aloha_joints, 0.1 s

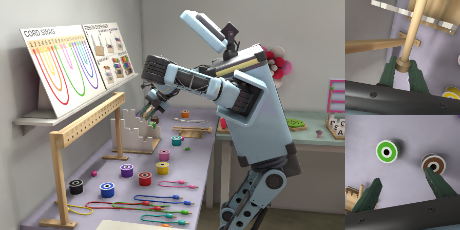R joints 95 58 -73 72 -90 88 -20, 554 -440 124, 2 17 -98, 54 -83 -13, 82. L joints 134 22 -111 125 -120 82 22, 477 72 227, 67 5 -74, -74 -4 -67, 24. Torso joints 456. Base. Camera 43 1544 685, 19 -94 -29, -98 -19 -2
[2.335, 0.381, -1.938, 2.184, -2.088, 1.423, 0.376, 0.22, 1.656, 1.008, -1.272, 1.265, -1.564, 1.528, -0.341, 0.74, 0.456, 0.000, 0.000, 0.000]

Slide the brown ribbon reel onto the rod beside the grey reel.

[2.321, 0.342, -1.929, 2.158, -2.089, 1.426, 0.392, 0.00, 1.696, 0.925, -1.356, 1.056, -1.666, 1.527, -0.423, 0.74, 0.456, 0.000, 0.000, 0.000]
